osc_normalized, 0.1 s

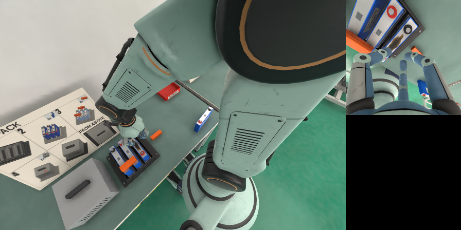R 282 132 145, 0 0 -100, 22 -97 0, 25, tips 0 -37 147, 10 6 147, -11 6 147. Base. Camera 26 162 650, 39 -37 -84, -69 -72 0

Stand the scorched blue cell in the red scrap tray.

[-0.006, 0.023, -0.029, -0.003, -0.001, -0.099, 0.65, 0.000, 0.000, 0.000, 0.000, 0.000, 0.000, 0.000, 0.000, 0.000, 0.000, 0.000, 0.000]
